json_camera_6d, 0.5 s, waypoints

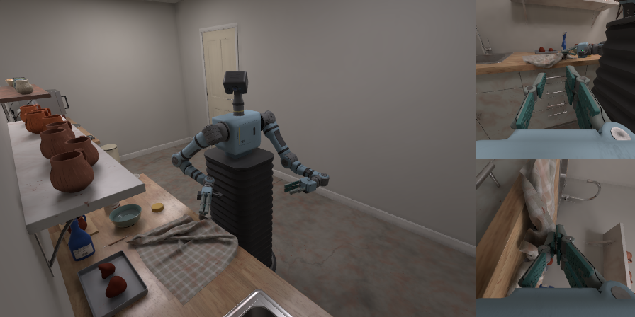R -165 256 1221, 0 51 -86, 10 -86 -51, 1. L 277 167 1348, -89 20 -40, -45 -33 83, 36. Camera 1678, -4 -92 -39
{"right": {"position": [-0.165, 0.256, 1.221], "rotation": [0.995, 0.087, 0.053, 0.101, -0.856, -0.507], "gripper": 0.001}, "left": {"position": [0.277, 0.167, 1.348], "rotation": [-0.035, -0.921, -0.388, -0.447, -0.333, 0.830], "gripper": 0.036}}

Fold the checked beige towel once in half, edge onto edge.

{"right": {"position": [-0.183, 0.240, 1.132], "rotation": [0.968, -0.002, -0.250, -0.121, -0.878, -0.463], "gripper": 0.000}, "left": {"position": [0.277, 0.167, 1.348], "rotation": [-0.035, -0.921, -0.388, -0.447, -0.333, 0.830], "gripper": 0.036}}
